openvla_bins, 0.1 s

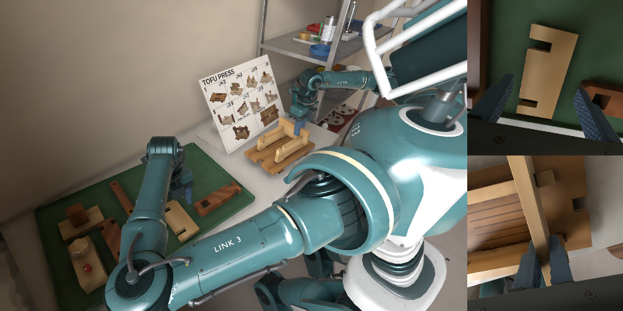R 251 -93 947, -3 76 65, 74 -41 53, 11. L -165 145 695, -3 76 65, 77 -39 50, 74. Base. Camera 1448, 3 -76 -64

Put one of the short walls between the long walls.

128 129 129 128 128 128 1 128 128 128 128 128 128 171 128 128 128
